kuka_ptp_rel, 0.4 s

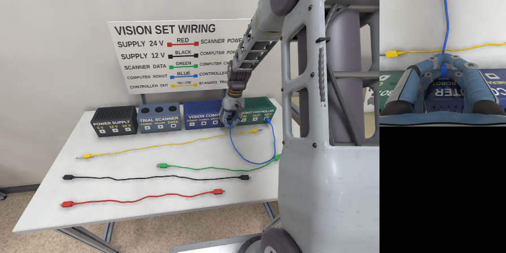R joints 8 38 101 -1 46 -97, 817 -76 893, -10 0 -99, 0 100 0, 0, tips 19 -5 146, 18 6 147, -18 14 146, -18 -12 146. Torso joints 416. Base. Head -7 43. Camera 291 180 1392, 73 -9 -68, -12 -99 0

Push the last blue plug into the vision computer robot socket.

PTP_REL {A1 -0.09, A2 -1.25, A3 0.65, A4 0.02, A5 0.58, A6 0.07}
GRIP(30.1)
SET_thumb({thumb_x 0.0, thumb_y -17.8, thumb_z 3.4})
SET_index({index_x 0.0, index_y 24.6, index_z 6.0})
SET_middle({middle_x 0.0, middle_y 23.3, middle_z 6.0})
SET_ring({ring_x 0.0, ring_y -22.7, ring_z 5.9})
